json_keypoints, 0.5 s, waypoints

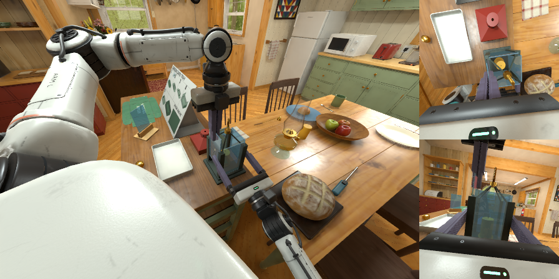R 439 259 110, 33 93 17, 94 -33 0, 112. L 402 304 196, 0 0 -100, 94 -34 0, 2. Base. Head 45 41. Camera 130 59 501, 53 53 -66, 70 -71 0
{"right": {"points": [399.4, 147.8, 89.6, 376.5, 281.2, 110.3, 500.9, 237.3, 110.3]}, "left": {"points": [401.9, 304.4, 316.0, 412.3, 300.4, 196.0, 391.5, 307.9, 196.0]}, "base": [0.0, 0.0, 0.000], "head": [0.780, 0.722]}

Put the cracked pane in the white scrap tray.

{"right": {"points": [399.1, 148.0, 89.7, 379.6, 280.2, 110.3, 497.4, 238.6, 110.4]}, "left": {"points": [397.4, 308.4, 426.9, 407.0, 304.8, 306.9, 388.2, 311.6, 306.9]}, "head": [0.779, 0.721]}
